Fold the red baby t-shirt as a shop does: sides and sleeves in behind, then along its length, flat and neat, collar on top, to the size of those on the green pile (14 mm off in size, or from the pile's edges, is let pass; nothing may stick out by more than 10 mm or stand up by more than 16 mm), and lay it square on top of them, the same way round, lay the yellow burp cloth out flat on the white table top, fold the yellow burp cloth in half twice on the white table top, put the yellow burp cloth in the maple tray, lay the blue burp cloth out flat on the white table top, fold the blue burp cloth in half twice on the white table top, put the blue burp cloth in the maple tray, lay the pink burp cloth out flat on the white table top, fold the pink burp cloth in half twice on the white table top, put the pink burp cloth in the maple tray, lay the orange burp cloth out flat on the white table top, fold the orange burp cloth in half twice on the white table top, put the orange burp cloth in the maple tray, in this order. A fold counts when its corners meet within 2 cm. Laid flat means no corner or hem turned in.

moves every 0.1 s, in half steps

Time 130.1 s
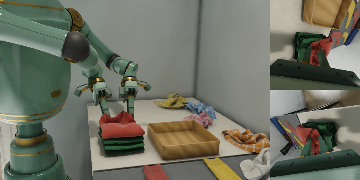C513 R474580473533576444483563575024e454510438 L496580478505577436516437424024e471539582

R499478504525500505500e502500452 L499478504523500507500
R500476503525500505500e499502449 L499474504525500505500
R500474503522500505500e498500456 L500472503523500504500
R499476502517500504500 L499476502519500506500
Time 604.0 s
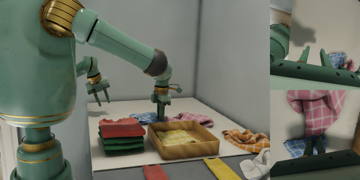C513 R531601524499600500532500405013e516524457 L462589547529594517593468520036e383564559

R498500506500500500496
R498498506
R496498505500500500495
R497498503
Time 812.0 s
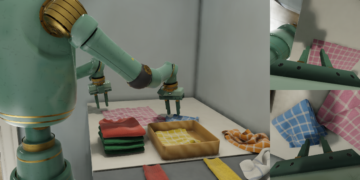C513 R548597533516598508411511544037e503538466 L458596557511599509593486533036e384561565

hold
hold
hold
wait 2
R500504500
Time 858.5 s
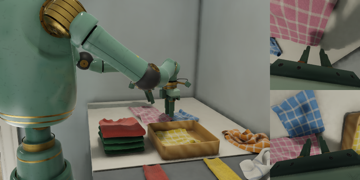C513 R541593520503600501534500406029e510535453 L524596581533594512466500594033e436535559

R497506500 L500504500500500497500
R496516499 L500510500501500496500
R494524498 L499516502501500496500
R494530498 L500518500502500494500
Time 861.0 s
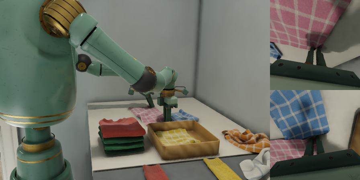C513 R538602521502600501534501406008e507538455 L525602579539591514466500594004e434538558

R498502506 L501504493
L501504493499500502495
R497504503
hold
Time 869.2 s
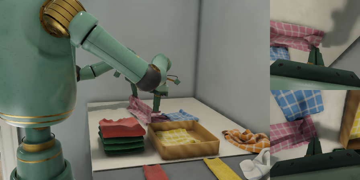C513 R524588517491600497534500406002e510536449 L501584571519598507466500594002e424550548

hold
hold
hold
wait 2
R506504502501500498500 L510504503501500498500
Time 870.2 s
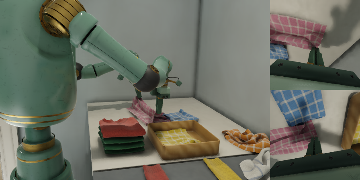C513 R528591519496600499534500406002e509537450 L508587573523597509466500594002e425548552

R522518508503500490500 L536522510503500490500
R521520510 L537522513503500490500
R519518508503500497500 L534526513503500490500
R519518508503500497500 L529528512503500490500
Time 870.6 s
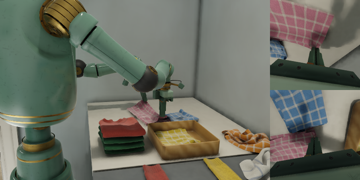C513 R532595521500600500534500406002e508537453 L515592575529595511466500594002e428545556

R516518509 L525528511503500490500
R513516506 L522526508502500491500
R510514503503500497500 L516520506501500493500
R507508501 L509510502
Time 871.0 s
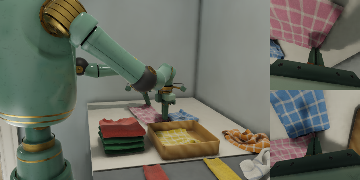C513 R536599522501600501534501406002e507538455 L520598577535593512466500594002e430542558

hold
hold
hold
R498500499499500502514 L499500502500500500515
R498500496499500502508 L499502504500500500507
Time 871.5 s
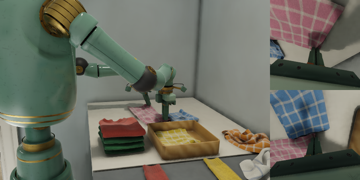C513 R536599522501600501534500406011e507538455 L520599577535593513466500594005e430542558

R500498494 L499502504
R501500493501500498506 L497502503500500500507
R501500493 L496502505
R501498493500500500510 L496502507500500500508
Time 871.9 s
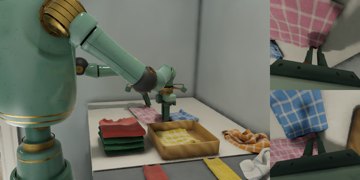C513 R536600521502600501534501406015e507538454 L520599578535593513466500594015e430542558

R501498493 L496502507
R504500493 L496500507
R502500491 L496500507
R502500491 L496500507
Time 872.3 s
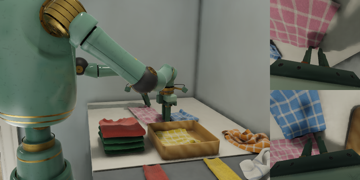C513 R537600519501600501534501406021e508538452 L519600580535593512466500594022e429542559

R502500491 L495500509
R502500491 L495500509
R502500491 L495500509
R502498491 L495500509
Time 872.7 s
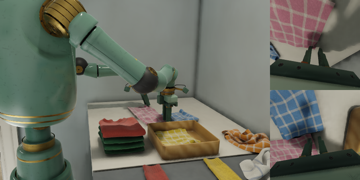C513 R537600517501600501534501406021e508538451 L518600582535593513466500594022e429543560

R502498491 L494498510
R502498491 L495496512
R502498491 L497496510
R502496491 L497496510
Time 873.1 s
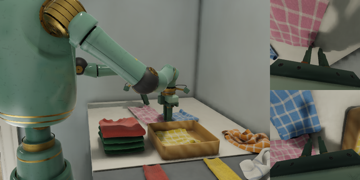C513 R538599515501600501534501406021e508538449 L517600585535593512466500594022e428543561

R501492493 L496494507
R501488496 L497488503
R500476497 L496476499
R498464496 L496466499
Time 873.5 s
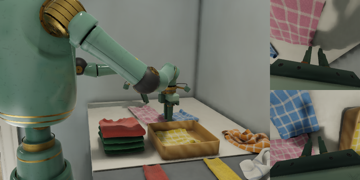C513 R538596514501600501534501406021e509537447 L517597586535593513466500594022e427543562

R495458496 L496460499
R494458498500500500505 L496458499502502501504
R493464499 L493462496504510501500
R492472501 L491468492510520501500
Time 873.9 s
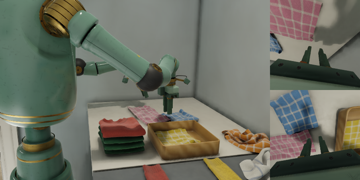C513 R537588514502600501534501406026e511534445 L516588585535593513469499595026e426544561

R490476502 L486472491512526502500
R487478502497500500506e502500504 L482476490512528502504
R485480506 L479476488514528502500e475516511
R484480507500500500500 L476478485514528502500
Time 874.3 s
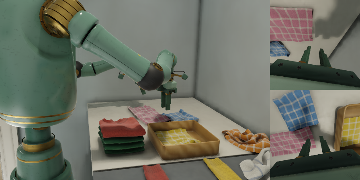C513 R535583515502600500534500406032e512534446 L512582583537592515489489599030e422548563

R485482508 L475480484512528502500
R482486509 L474484481512526502500
R481488510 L476486482512524502500
R482488509 L476488482509524502500
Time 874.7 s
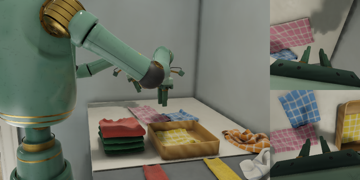C513 R531580517502600501534500406032e513533447 L506579579539591516510479597030e416551563

R482490509 L476488482509522502500
R482492509500500500508 L475490484509518502506
R484494510 L475492484507518501500
R486496507 L479494485507516501500
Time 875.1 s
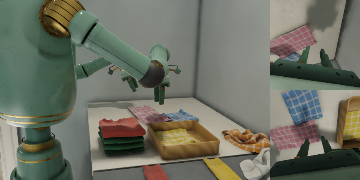C513 R528578518502600501534500406041e513532448 L502576576541590515523474594036e411554564

R492498504 L488496492
R497498500 L497498497
hold
hold
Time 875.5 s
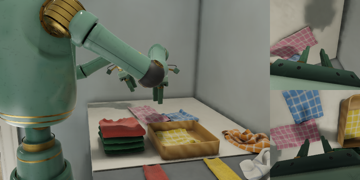C513 R527578519502600501534500406040e513532448 L499576575541590515528471592036e410554564

hold
hold
R497506500 L501506496496494502500
R496512502 L502512494495488503500
R495516503 L504518493493484505500
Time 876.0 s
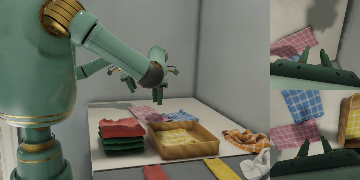C513 R526579519502600500534500406040e512533448 L500577574539591515524474593036e411554562

R496518505502500501500 L505522491490480505500
R495520506 L506522490490478505500
R494522508 L506524490490476505500
R492524506499500502500 L508526488489476507500
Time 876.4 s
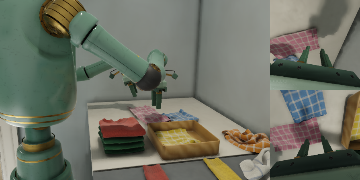C513 R525584521501600501534501406040e510535450 L501583572533593514509482598036e415554558

R493522505 L508526488489474507500
R495524506 L508526488489474507500
R492524506 L508526488488474505500
R492524506 L506526490488474505500
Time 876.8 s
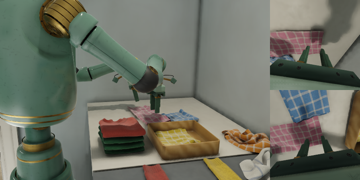C513 R524590522500600500534500406040e508537451 L503590569524596511488492599036e419552554

R495522503500502500500 L505524488489476507500
R495520503 L506520490490478505500
R495518503502500501505 L506518490490480505504
R495516506 L505516491493482505500
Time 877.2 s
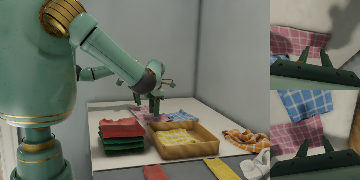C513 R523595523499600501533501406045e507539452 L505595567518598507471498596040e423550551

R496514505 L502514494495486503500
R496508502 L501508496496492502500
hold
hold
hold
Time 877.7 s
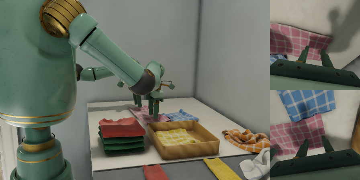C513 R522596524499600501534501406045e506540453 L505596566517598506466500594040e425549550

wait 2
R500500500 L498500499
R500504500 L500504500
R499510502 L501510498
R499516502498500499500 L501516498
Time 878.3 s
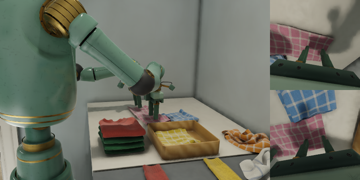C513 R522598524500600501533501406045e505540453 L505598566517598506467500594040e425549550

R499520502 L501520498
R499524502 L500524500
R500520500 L500520500
R500510500 L500510500
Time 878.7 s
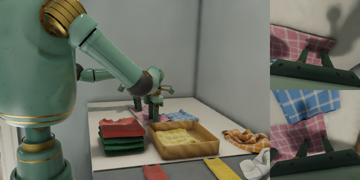C513 R522602525500600500534500406045e504542455 L506602566517598506467500594040e425549551

R498504499 L498504499
hold
R500502497
hold
R497504497 L497502497
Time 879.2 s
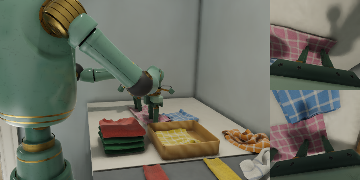C513 R522602524500600501534501406045e504542454 L505602566517598506467500594040e425549551

R491502495 L491502495
R485502493 L485504493
R481502492 L481504492
R478502492 L478504492500500500500
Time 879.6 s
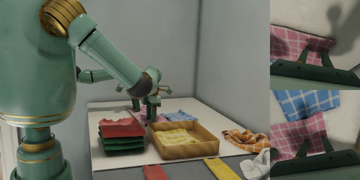C513 R519602523500600501533500406045e504542453 L503602564517598506467500594040e422551550

R477502491 L477506493
R475502489 L475506492
R475502489 L472508490
R474502491 L469508490
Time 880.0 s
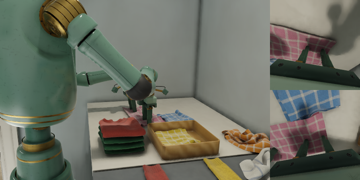C513 R515602522500600501533501406045e503544450 L498602563518598507467500594040e418554548

R472502490 L469508490
R471502488 L469508490
R471504488 L469510490
R472502490 L469510490
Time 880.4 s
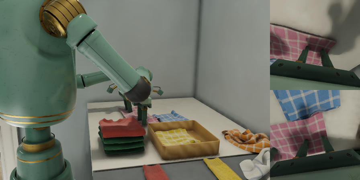C513 R508602519500600501533501406045e502545447 L492602561518598507467500594040e412558545

R472502490 L469508490
R475504489 L472510490
R475502489 L474510491
R477502491 L474508491
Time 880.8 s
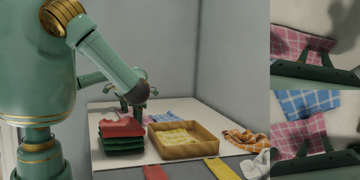C513 R503602517500600501533501406045e501546445 L487602559518598507467500594040e407560543

R478502492 L474508491
R481502492 L477508493
R482502493 L480508496
R488504495 L484508497
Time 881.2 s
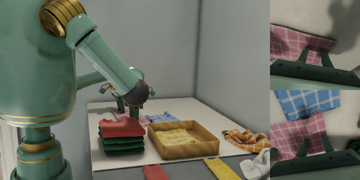C513 R499602516500600501533501406045e500547444 L483602557518598507467500594040e404562541

R494502498
hold
hold
R501486498498506499500 L496506499
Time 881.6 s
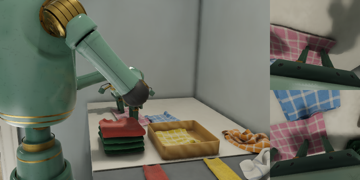C513 R499602516500600500533500406045e500547444 L483602557518598507467500594040e403562540

R504468498498514499500 L496502499e497500513
R507460498500518497500 L497498500e497500519
R508458496500518497500 L499494502e498500514
R511462493501520498500 L499490502
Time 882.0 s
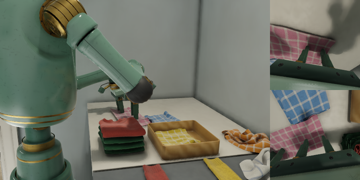C513 R500594516502600500522500402045e503544443 L482602557517598506467500594040e403562543

R514468493501522498500 L500490500
R516470493501524498500 L501490498
R518472491503526500500 L500488500
R523474485503528500500 L499488502
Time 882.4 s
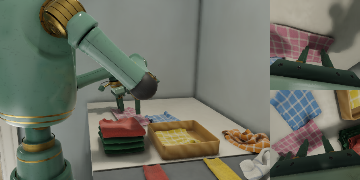C513 R504587513503600502500502400045e507541441 L482599558517598506467500594040e404562542

R527474481503528500500 L502490501
R528476479504528498500 L502492501
R531478479504530498500 L499494502
R532480477503530500500 L499496502
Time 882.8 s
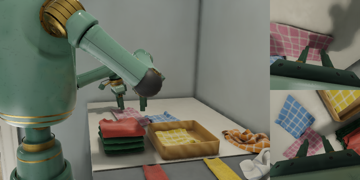C513 R511582509505600504478505403045e510537436 L482598558517598506467500594040e404562542

R532482475504530501500 L502496501497500500500
R533484476506532500500e503490471 L502496504497502500500
R532486477504532498500e501492474 L502498504499502502500
R531490479504532501500e501492477 L499498507497502503500
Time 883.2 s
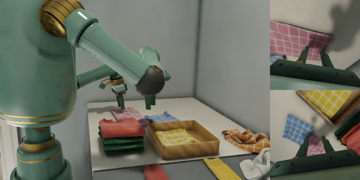C513 R518578504506600506455509411045e511534429 L483597559516599504468501595040e405561542

R530494480505530504500 L501498508
R528496479506530505500 L502498507497502500500
R528494479508530509500 L501498508
R527494481508528509500 L501498511499502502500
